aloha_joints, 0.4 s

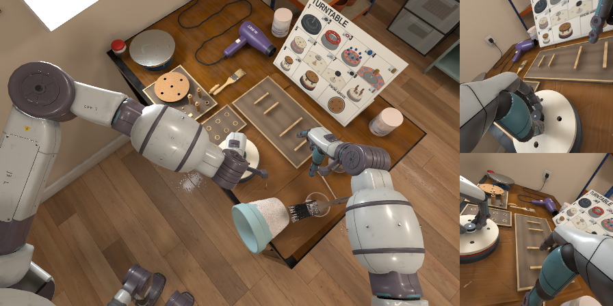R joints 131 52 -99 82 113 -52 -16, 865 -250 867, -12 13 -98, 74 68 0, 85, tips 21 -14 152, 21 130 153, 9 54 93. L joints 144 17 -115 106 67 -83 119, 751 -44 828, 0 0 -100, -89 -46 0, 21, tips 22 -38 153, 34 -78 154, 9 -80 154. Torso joints 284. Base. Camera 481 -184 1695, 29 18 -94, 51 -86 -1
[2.506, 0.300, -2.012, 1.843, 1.170, -1.443, 2.076, 0.17, 0.022, -0.038, 0.153, 0.034, -0.078, 0.154, 0.009, -0.080, 0.154, 2.288, 0.899, -1.724, 1.438, 1.973, -0.908, -0.280, 0.71, 0.021, -0.014, 0.152, 0.021, 0.130, 0.153, 0.009, 0.054, 0.093, 0.284, 0.000, 0.000, 0.000]

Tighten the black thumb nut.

[2.511, 0.328, -2.024, 1.872, 1.126, -1.371, 1.984, 0.05, 0.023, -0.051, 0.149, 0.033, -0.072, 0.152, 0.009, -0.074, 0.152, 2.283, 0.899, -1.726, 1.438, 1.973, -0.905, -0.282, 0.71, 0.022, -0.013, 0.152, 0.021, 0.130, 0.153, 0.009, 0.054, 0.093, 0.286, 0.000, 0.000, 0.000]
